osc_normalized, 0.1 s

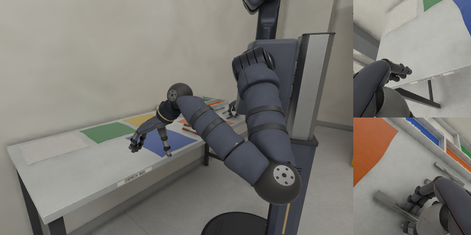R 212 -537 815, 0 0 -100, 90 -43 0, 15, tips 15 30 125, 24 61 125, 6 60 125, -10 40 66, -22 39 60. L 349 357 916, 0 0 -100, -100 0 0, 96, tips 15 12 123, 21 -106 124, 4 -106 125, -13 -107 122, -28 -104 102. Base. Camera 31 875 1211, 39 -87 -29, -91 -41 0

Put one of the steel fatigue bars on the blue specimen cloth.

[0.002, 0.002, 0.024, 0.000, 0.000, 0.000, 0.86, 0.000, 0.015, 0.001, 0.000, -0.010, 0.000, 0.000, -0.009, 0.000, 0.000, 0.000, 0.000, 0.000, 0.000, 0.000, 0.000, 0.000, 0.000, 0.000, 0.000, 0.000, -1.00, 0.000, 0.000, 0.000, 0.000, 0.000, 0.000, 0.000, 0.000, 0.000, 0.000, 0.000, 0.000, 0.000, 0.000, 0.000, 0.000, 0.000, 0.000]
